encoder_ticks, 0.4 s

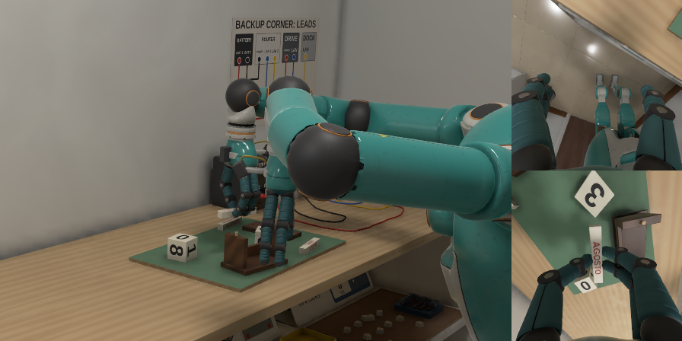R joints 95 57 -52 85 -96 102 88, 576 -211 111, 1 0 -100, -75 66 -1, 10, tips 0 -13 145, 12 14 146, -12 14 146. L joints 107 70 -62 121 -77 96 -13, 419 160 160, 0 0 -100, 0 -100 0, 126, tips 0 75 145, 12 -74 147, -12 -74 147. Torso joints 405. Camera 208 1465 564, 19 -96 -21, -98 -20 5
3123,2698,1456,3020,950,3209,3054,10,0,-13,145,12,14,146,-12,14,146,3264,2839,1338,3422,1169,3141,1901,126,0,75,145,12,-74,147,-12,-74,147,405

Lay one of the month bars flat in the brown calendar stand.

3196,2709,1379,3206,1049,3185,3248,0,0,-3,140,12,5,143,-12,5,143,3266,2839,1339,3422,1169,3142,1901,126,0,75,145,12,-74,147,-12,-74,147,404
